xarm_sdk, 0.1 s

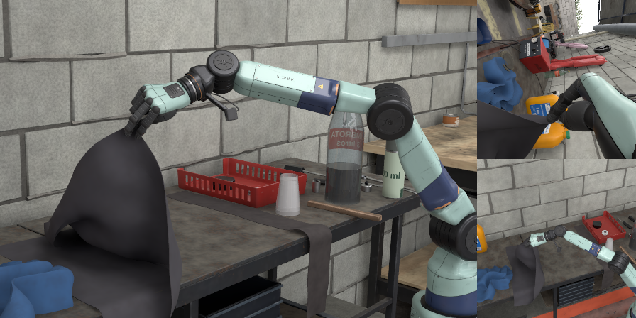R 795 120 1234, 69 -10 -72, 44 85 30, 0, tips -2 51 120, 20 37 120, 8 55 128, -10 43 56, -22 42 51. Camera 687 1647 1524, -7 -97 -22, -100 7 2
arm.set_servo_cartesian([794.7, 120.2, 1234.4, 157.0, 38.8, 137.7])
arm.set_gripper_position(0)
arm.move_thumb(-1.5, 50.7, 119.8)
arm.move_index(19.8, 36.8, 119.8)
arm.move_middle(8.0, 55.4, 128.3)
arm.move_ring(-10.0, 43.5, 55.7)
arm.move_little(-22.0, 41.7, 50.9)

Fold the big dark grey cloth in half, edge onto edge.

arm.set_servo_cartesian([758.1, 76.2, 1226.6, 151.0, 36.3, 128.6])
arm.move_thumb(19.9, 83.9, 101.2)
arm.move_index(17.8, 30.2, 115.6)
arm.move_middle(3.7, 30.2, 113.0)
arm.move_ring(-10.1, 43.7, 55.4)
arm.move_little(-21.3, 41.3, 51.4)
